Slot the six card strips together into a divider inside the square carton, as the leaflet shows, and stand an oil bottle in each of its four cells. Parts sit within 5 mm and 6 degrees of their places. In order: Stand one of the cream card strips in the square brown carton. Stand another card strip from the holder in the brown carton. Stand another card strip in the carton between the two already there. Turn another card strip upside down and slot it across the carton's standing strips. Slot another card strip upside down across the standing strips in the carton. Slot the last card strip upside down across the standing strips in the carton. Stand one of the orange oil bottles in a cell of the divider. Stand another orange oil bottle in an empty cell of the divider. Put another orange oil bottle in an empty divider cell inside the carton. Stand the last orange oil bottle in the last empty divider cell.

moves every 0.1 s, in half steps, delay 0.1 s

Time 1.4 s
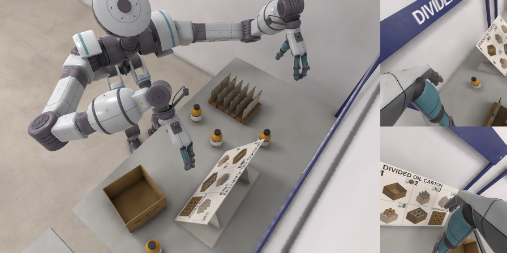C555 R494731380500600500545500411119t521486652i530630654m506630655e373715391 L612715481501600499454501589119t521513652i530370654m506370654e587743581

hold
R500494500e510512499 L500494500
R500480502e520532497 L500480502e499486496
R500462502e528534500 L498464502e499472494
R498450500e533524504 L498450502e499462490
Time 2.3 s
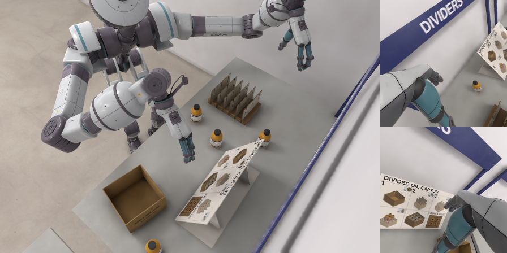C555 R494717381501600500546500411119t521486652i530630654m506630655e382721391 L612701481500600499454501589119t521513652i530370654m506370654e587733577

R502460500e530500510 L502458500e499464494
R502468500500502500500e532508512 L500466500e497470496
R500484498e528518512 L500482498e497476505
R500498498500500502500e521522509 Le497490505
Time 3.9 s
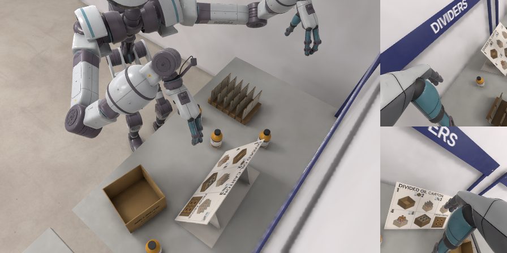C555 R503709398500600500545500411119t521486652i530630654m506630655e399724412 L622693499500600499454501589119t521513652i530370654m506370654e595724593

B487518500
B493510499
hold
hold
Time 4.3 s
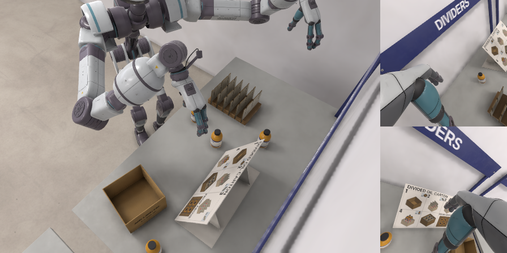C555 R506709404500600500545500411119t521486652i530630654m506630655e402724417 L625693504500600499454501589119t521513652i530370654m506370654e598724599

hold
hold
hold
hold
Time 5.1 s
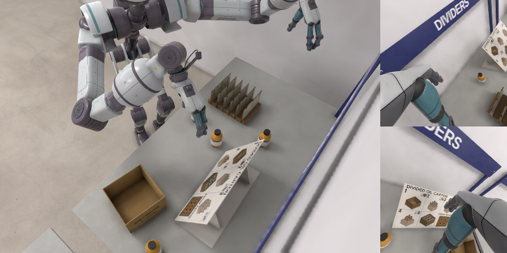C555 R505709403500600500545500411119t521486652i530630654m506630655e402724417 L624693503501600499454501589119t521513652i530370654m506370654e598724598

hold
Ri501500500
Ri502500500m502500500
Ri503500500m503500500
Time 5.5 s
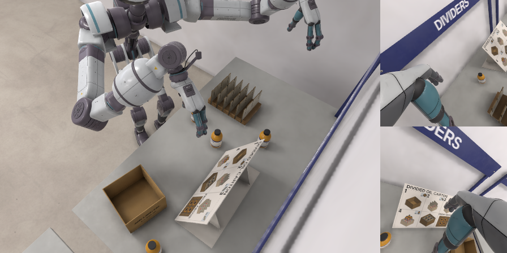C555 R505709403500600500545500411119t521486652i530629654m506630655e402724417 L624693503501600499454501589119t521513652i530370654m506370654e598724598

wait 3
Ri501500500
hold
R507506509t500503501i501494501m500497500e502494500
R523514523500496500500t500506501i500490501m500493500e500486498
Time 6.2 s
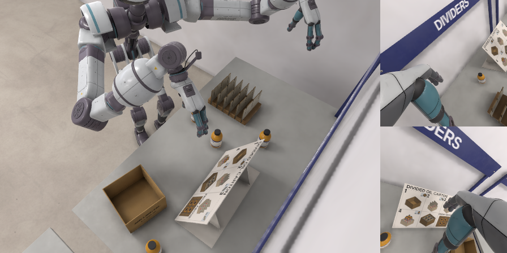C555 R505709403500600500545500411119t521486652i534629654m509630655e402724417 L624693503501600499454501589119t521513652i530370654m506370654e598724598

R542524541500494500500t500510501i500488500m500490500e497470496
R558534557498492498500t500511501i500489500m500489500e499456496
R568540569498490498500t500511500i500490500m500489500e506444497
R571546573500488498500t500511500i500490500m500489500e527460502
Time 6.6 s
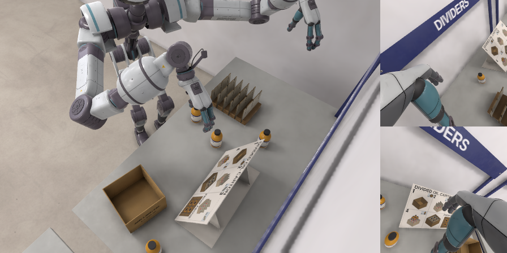C555 R513714410500600499548499412102t522496653i534616654m509620654e402718417 L624692503501600499454501589119t521513652i530370654m506370654e598724598

R573546573502488498500t500511500i500489500m500489500e545490508
R573548573502490498500t500511500i500489500m500489500e560514512
R575546575499490496500t500511500i500489500m500489500e565522515
R573548575500490498500t500510500i500489500m501488500e565524517
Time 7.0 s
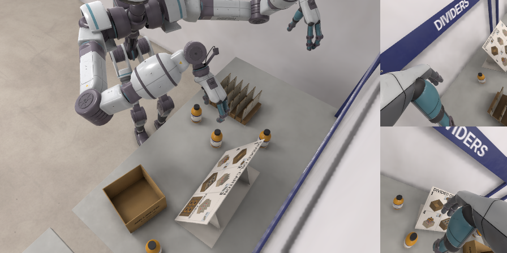C555 R528724425500600499555499416075t522509653i534603655m509607654e411714418 L624692503501600499454501589119t521513652i530370654m506370654e598724598

R573544575500488498500t500509500i500489500m501488500e563516520
R573546575500488498500t500509500i500489500m500488500e555490517
R573546573500490498500t500509500i500489500m500489500e555486519
R571546573500490498500t500510500i500489500m500489500e562504524
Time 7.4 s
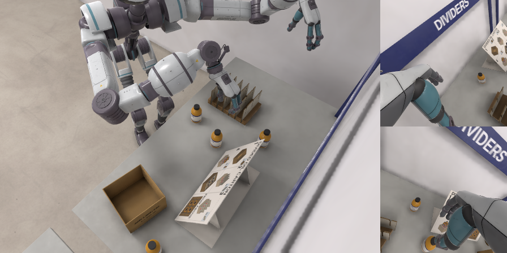C555 R544734441501600498562498421050t522521653i534589655m509592655e425715422 L624692503501600499454501589119t521513652i530370654m506370654e598724598

R573546573499490496500t500510500i500489500m500489500e567520529
R572546571499490496500t500511500i500495500m500493500e567522533
R573546573500488498500t500511500i500496500m500495500e568522537
R571546573498488498500t500503499i500497499m500498499e570520541
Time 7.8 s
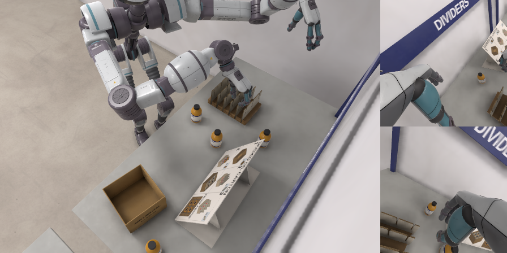C555 R560744456502600498567497426025t522532654i534577655m509579655e439717428 L624693503501600500454501589119t521513652i530370654m506370654e598724598

R571546575498490498500t501513496i499491498m499491497e564498538
R573546575499490496500t500502500i500499500m500498500e557458535
R572542571499490496500t500504499i500499500m500499500e556450537
R566542568500490498500t501511497i499496499m500497499e561480544
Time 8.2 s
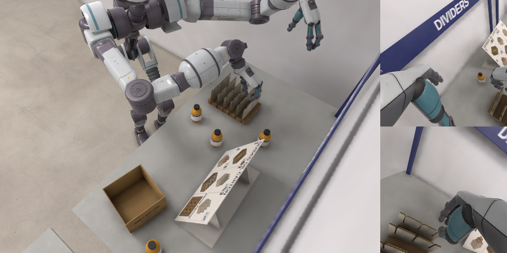C555 R576754472503600497573496432008t522544651i533571654m509573653e454716437 L624693503501600500454501589119t521513652i530370654m506370654e598724598

R557538559500492498500t499498501i500503501m500501501
R544528542500494498500t499496502
R525516523500496498500i501505501
R509506509
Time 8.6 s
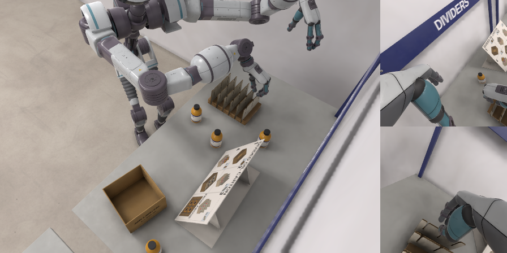C555 R589762484503600496577495436010t522544652i533574655m509574654e465715445 L624693503501600499454501589119t521513652i530370654m506370654e598725598

hold
hold
hold
hold
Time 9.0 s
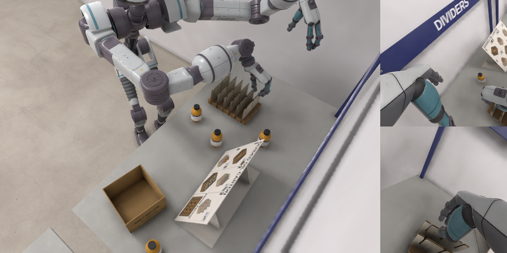C555 R590763485504600496577495437014t521541654i534575654m509575655e466715446 L624692503501600499454501589119t521513652i530370654m506370654e598725598

R500516498
R497530494
R497536494
R499530496e494512497
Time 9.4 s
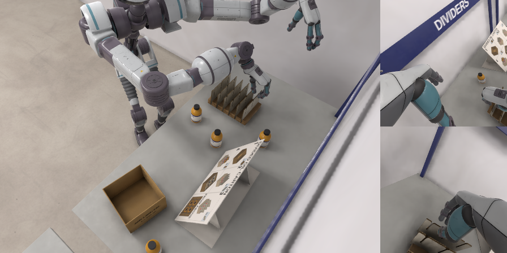C555 R589767485504600496577495437014t521541654i534575654m509575655e466717446 L624693503501600499454501589119t521513652i530370654m506370654e598725598

R500530500e496510499
R500526500e496510499
R500516500
R500504500
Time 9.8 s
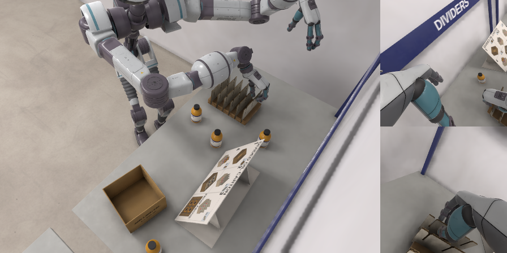C555 R589773485504600497577495437014t521541654i534575654m509575655e465720446 L624693503501600499454501589119t521513652i530370654m506370654e598724598

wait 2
Rt500503500i500499500m500498500
Rt500506500i500495500m500495500
Rt500506500m500495500
Rt500506500i500495500m500494500
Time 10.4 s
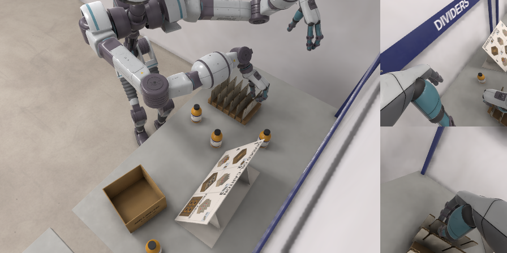C555 R589773485504600496577495437008t521544654i534573655m509572655e465720446 L624693503501600499454501589119t521513652i530370654m506370654e598724598

Rt500506500i500495500m500494500
Ri500495500m500494500
Rt500502499i500498500m500498499
Rt501508497i499498499m500497498
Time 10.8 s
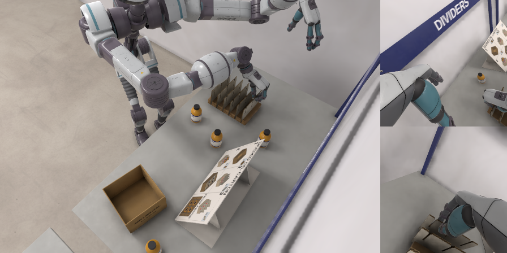C555 R589773485504600496577495437001t521547655i534568655m509568656e465720446 L624692503501600499454501589119t521513652i530370654m506370654e598724598

Rt502514495i498496498m499495497
Rt502517494i498494497m499493496
hold
Ri499493497m499492496
hold
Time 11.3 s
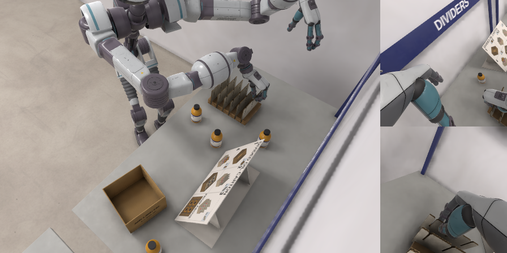C555 R589773485504600496577495437000t521549653i534568654m509568655e465720446 L624693503501600499454501589119t521513652i530370654m506370654e598724598

hold
hold
Rt503515496
hold
hold
hold
Rt504514495
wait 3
R500484500
R500466500
R498450500
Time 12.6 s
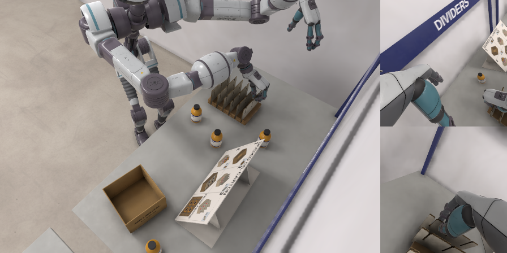C555 R589772485504600496577495437000t522549654i534568654m509568655e465720446 L624693503500600499454501589119t521513652i530370654m506370654e598724598

R498444500e497470496
R500448500e500468498
R500458500e502474500
R500478500
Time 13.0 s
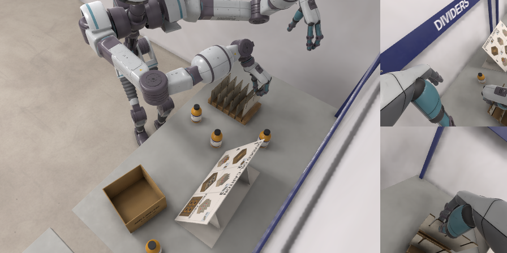C555 R589761485504600496577494437000t522549654i534568654m509568655e466714446 L624692503501600499454501589119t521513652i530370654m506370654e598724598

hold
hold
hold
hold
R500478500
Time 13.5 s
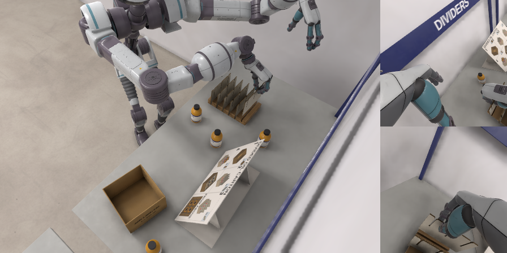C555 R589758485504600496577495437000t522549654i534568654m509568655e466713446 L624693503501600499454501589119t521513652i530370654m506370654e598725598

R500450500e500448500
R500420500e498408502
R498402498e490386503
R486394488502498502500e478392499
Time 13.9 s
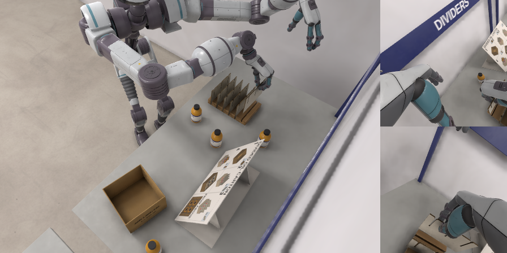C555 R589749484504600496577495437000t522549654i534568654m509568655e466702446 L624693503500600499454501589119t521513652i530370654m506370654e598725598

R470402474505498503500e462400489
R447426455505500503500e442426472
R429448437505500503500e425460454
R417476427505500505500e415492443
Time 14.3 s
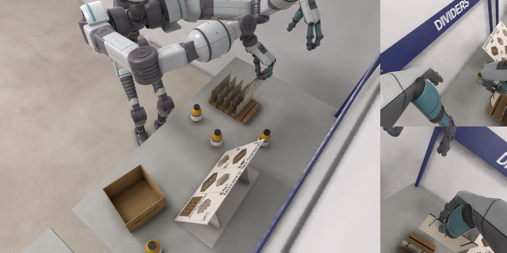C555 R583728480503600498577497437000t522549654i534568654m509568655e458681443 L624693503500600499454501589119t521513652i530370654m506370654e598724598

R413492425505500505500e411506442
R413502425e408510444
R413504425505500503500e404510449
R411504425505500505500
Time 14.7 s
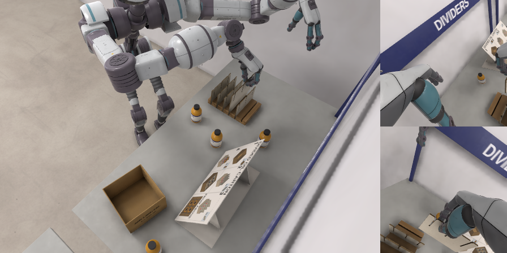C555 R565725465501600501578500437000t522549654i534568654m509568655e439681431 L624693503500600499454501589119t521513652i530370654m506370654e598724599

R411502425505498505500e407532456
R413500425e410534462
R413504423503500506500e409526468
R413502425503500506500e408518474
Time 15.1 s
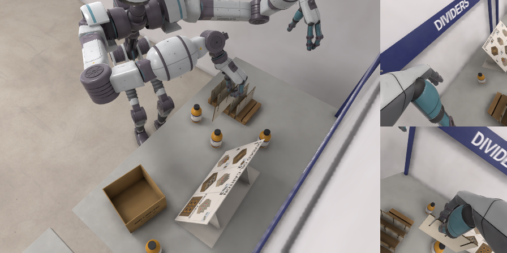C555 R546725449499600504578503438000t522549654i534568654m509568655e418686422 L624693503500600499454501589119t521513652i530370654m506370654e598725598

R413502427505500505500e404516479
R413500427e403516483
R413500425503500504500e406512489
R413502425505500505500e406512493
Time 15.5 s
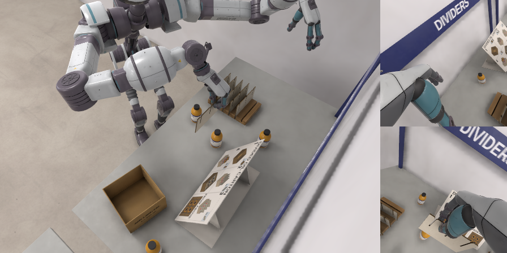C555 R527725434497600506578506438000t522549654i534568654m509568655e397690417 L624693503500600499454501589119t521513652i530370654m506370654e598724599

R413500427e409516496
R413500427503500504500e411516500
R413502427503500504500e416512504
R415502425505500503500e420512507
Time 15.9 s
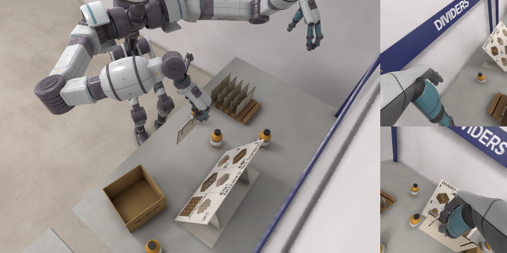C555 R508725418495599509578510438000t523549654i534568654m509568655e378693417 L624693503500600499454501589119t521513652i530370654m506370654e598724598

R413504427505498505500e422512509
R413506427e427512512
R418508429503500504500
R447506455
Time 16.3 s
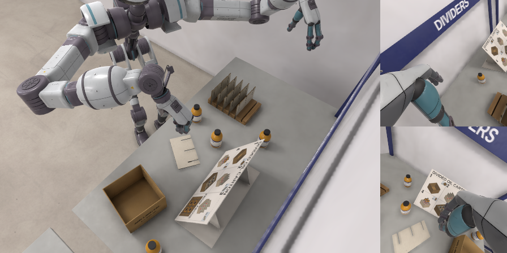C555 R489726403492599511578513439000t524554652i534567654m508562652e360696419 L624693503500600499454501589119t521513652i530370654m506370654e598725598

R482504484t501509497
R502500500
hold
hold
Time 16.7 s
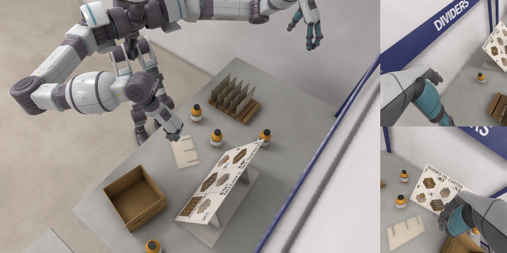C555 R482727397492599512578514439000t524554652i534567654m508562652e355698420 L624692503501600499454501589119t521513652i530370654m506370654e598724598

hold
Rt501507497i499495498m500499499
Rt499501500i500499500m500502501
Rt498495501i500503501m501504502
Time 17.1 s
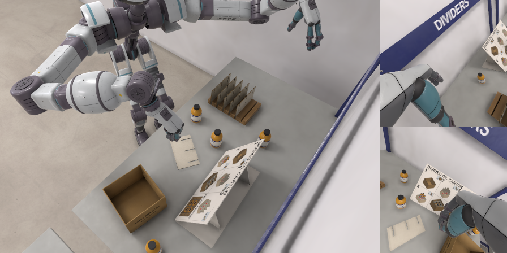C555 R482727397491599512578514439000t524554652i534567654m508562652e355698420 L624692503501600499454501589119t521513652i530370654m506370654e598724598

Rt498491501i500506501m501507502
Rt498489500i501508500m501510501
Rt499488500i500510500m500511500
Rt499488500i500509500m500511500
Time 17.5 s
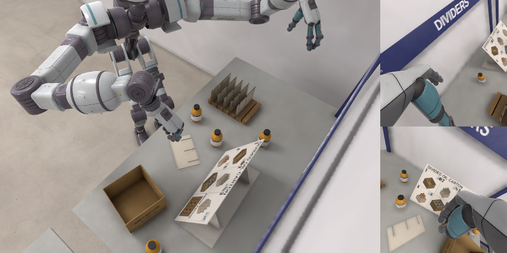C555 R482727397491599512578514439004t522546653i534572655m509569654e355698420 L624693503500600499454501589119t521513652i530370654m506370654e598724598

Rt500488500i499511500m500512500
Rt500488500i500512500m500513500
Rt500488500i500513500m500513500
Rt500488500i500513500m500512500
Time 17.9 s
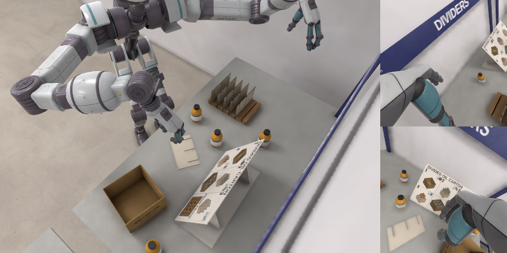C555 R482727397491599512578514439036t521530653i534587654m509586654e355698420 L624693503501600499454501589119t521513652i530370654m506370654e598724598

Rt500488500i500512500m500511500
Rt500488500i500512500m500511500
R500502500t500488500i500512500m500511500
R503516506500504498500t500488500i500512500m500511500
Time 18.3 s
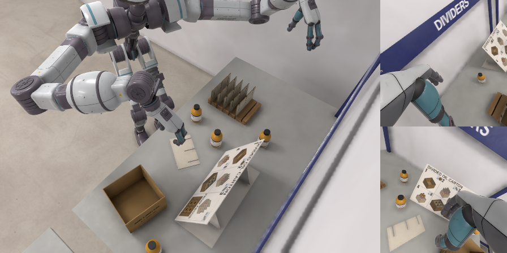C555 R482727397491599512578514439061t521518653i534600654m509598654e355698420 L624693503501600499454501589119t521513652i530370654m506370654e598724598

R504536514498512498500t500489500i500511500m500512500
R507564523495520497500t500489500i500510500m500512500
R513584533493526495500t501490500i500510500m500512500e494530499
R515598538493530495500t500488500m500511500e502530498
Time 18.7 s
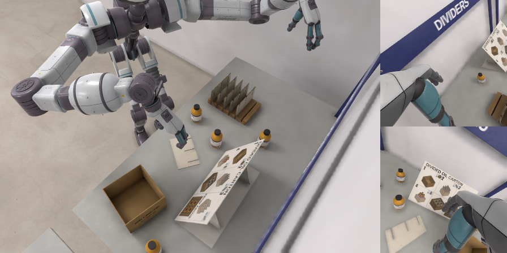C555 R483737400495599511571511431093t521502653i534616655m509615654e354702420 L624692503500600499454501589119t521513652i530370654m506370654e598725598

R515600538491530495500t500490500i500510500m500511501e512534496
R515600538491530493500t500491499i500508499m500510500e518540496
R516606540493530493500t500493498e527550494
R515604538493532495500t500496499i500502500e535554493
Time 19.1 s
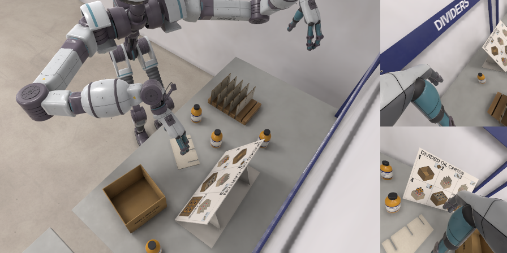C555 R487756407500600506556505417117t521490653i534628654m509627655e356708419 L624692503501600499454501589119t521513652i530370654m506370654e598724599

R515600538491532495500e539554493
R515598536491528495500e542552494
R513590535494526497500
R509570523495518497500
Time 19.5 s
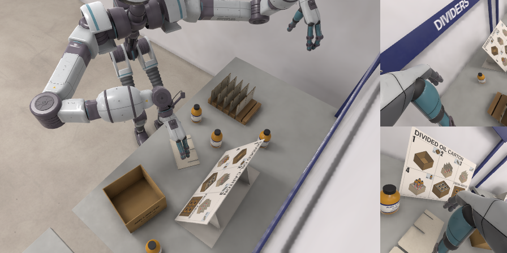C555 R490778415504600500536498407119t521486652i534629654m509630654e364720418 L624693503500600499454501589119t521513652i530370654m506370654e598725598

R506552511498510498500i500499501
R501530504
Ri499500500
Ri500501500
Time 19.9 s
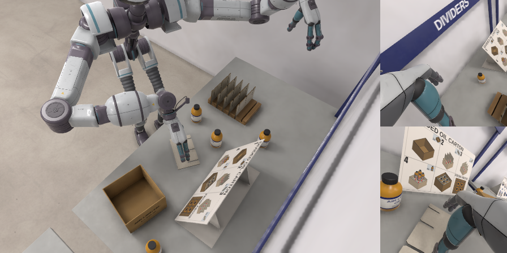C555 R491789418506600497527496404119t521486652i534629654m509630654e368728418 L624693503501600499454501589119t521513652i530370654m506370654e598724598

hold
hold
hold
R502512498499500506500
R504526499499500510500e526498496
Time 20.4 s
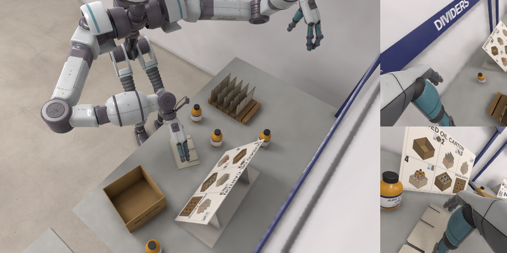C555 R491789418506600497527496404119t521486652i534630653m509630654e368728418 L624693503501600499454501589119t521513652i530370654m506370654e598724598

R506532501500500512500
R504528499500500512500
R502524500
R500516500
